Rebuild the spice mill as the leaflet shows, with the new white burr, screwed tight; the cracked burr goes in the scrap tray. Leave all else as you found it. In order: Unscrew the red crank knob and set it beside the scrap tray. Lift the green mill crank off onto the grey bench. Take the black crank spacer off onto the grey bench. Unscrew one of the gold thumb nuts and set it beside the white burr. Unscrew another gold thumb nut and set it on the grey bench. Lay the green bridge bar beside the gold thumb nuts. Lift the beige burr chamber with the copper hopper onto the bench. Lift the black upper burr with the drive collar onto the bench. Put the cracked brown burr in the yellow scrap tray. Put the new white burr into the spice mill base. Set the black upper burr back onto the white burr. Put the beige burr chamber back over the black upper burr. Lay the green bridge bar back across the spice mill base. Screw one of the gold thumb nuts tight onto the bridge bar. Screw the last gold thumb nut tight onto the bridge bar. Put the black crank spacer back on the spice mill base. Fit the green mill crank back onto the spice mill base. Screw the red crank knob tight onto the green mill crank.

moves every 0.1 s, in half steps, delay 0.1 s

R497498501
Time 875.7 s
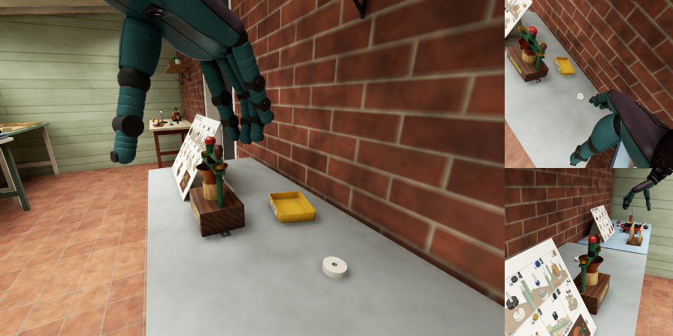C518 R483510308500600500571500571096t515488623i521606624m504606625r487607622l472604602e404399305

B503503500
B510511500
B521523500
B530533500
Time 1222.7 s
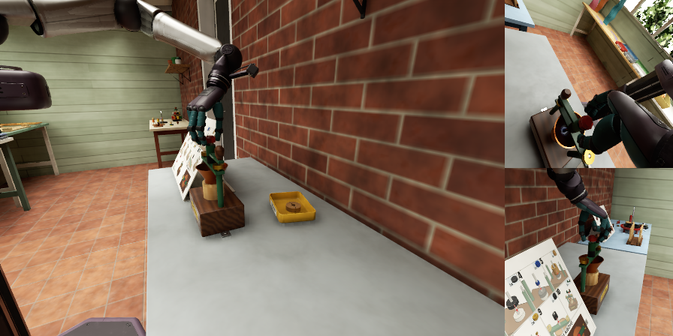C518 R469528407500600501452501412044t515518624i523576626m506576625r490540566l478539560e403440457

R501494496499358497500
R499494496497358497500
R497498495499358497500
R495500494499366497500
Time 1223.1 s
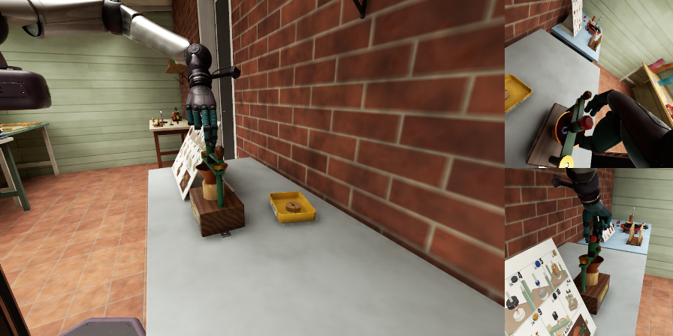C518 R469527407499600501531502405044t515518624i523576626m506576625r490540566l478539560e386436466

R497498495499382497500
R499496497499396496500
R502492501499416496500t500510500i500489500m500490500
R503490503502442494500t500512500i500488500m500488500
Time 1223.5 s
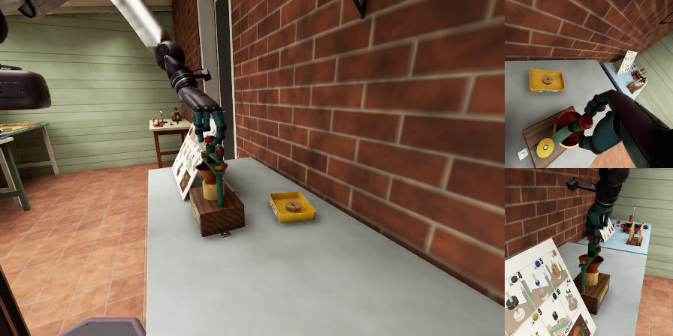C518 R468528406498600500586502448044t515518624i523576626m506576625r490540566l478539560e395408444

R501490504501468496500t500511500i500487500m500488500
Rt500510500m500495500
Rt501500500i500498500m500499500
Rt501507498i499495498m500497498r500500499l501500499
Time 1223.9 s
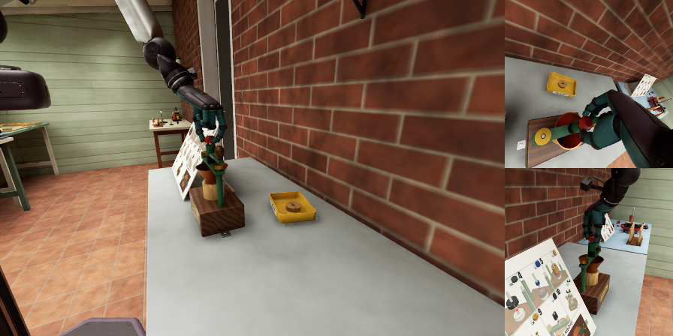C518 R468527407500600499596500472024t514526625i524565626m506565626r490540566l478539560e401399427

R498498499t502514496i499491497m500493497r500500497l501500497
Rt503520493i498488496m500490496
R498498499503504499500r500500497l501500497
R499500497500526500500t503520494i498487496m499489496r500500497l501500497
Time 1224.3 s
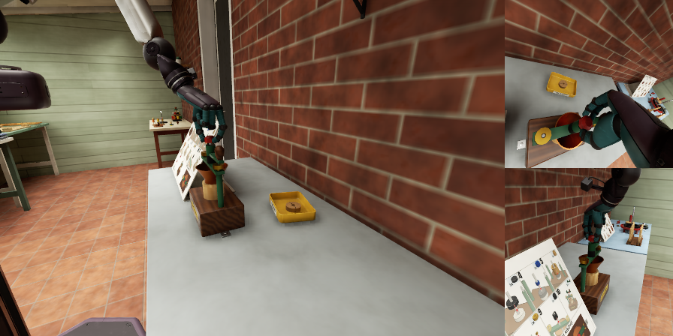C518 R468527407500600499596500473022t514528624i524565626m506564625r490540564l479539557e401399426

R497500497500554500500r500500497
R496500499499576502500r500500497l500500498
R498498499500592500500m500492497r500500497l500500498
R497498501501604498500
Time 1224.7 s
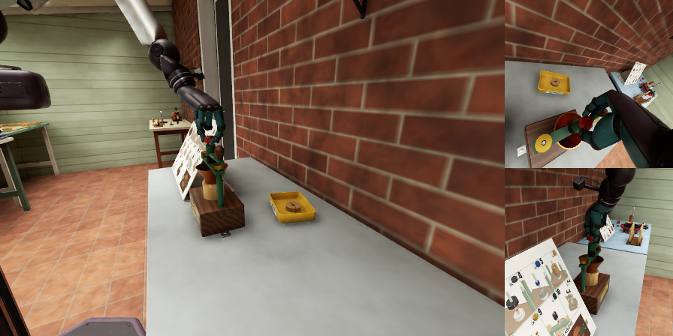C518 R468528407499600500587501451021t515528624i524564626m506563625r490540560l479539554e395406443

R499496502499616497500
R499498502498628499500r500501498l500501499e478678577
R500498500498636499500
R498498499497642501500
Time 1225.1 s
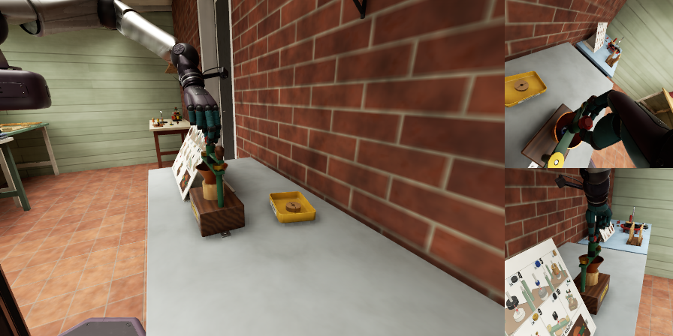C518 R469527407500600501541501409021t514528624i524564626m506564625r491540558l479539553e384438467

R499498497497644501500m500490496r499501499l500501499
R499498497499646502500
R499498497499644502500
R499498497502644501500r500502499l500501499
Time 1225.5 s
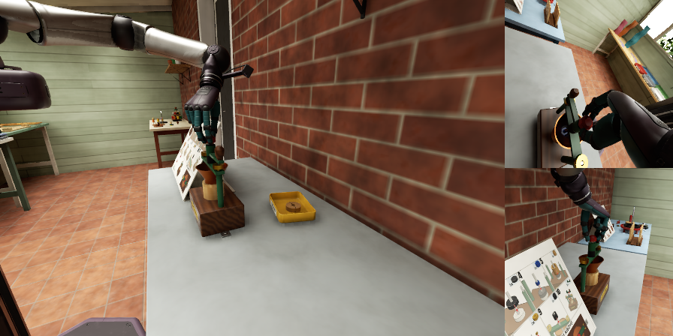C518 R469527407501600500462500407021t514528624i524564626m507564625r490541557l479541551e396451464

R499498497502644501500e606496408
R499498497502644501500e599472399
R499498497503644503500e590438386
R499498497504644501500e571428392
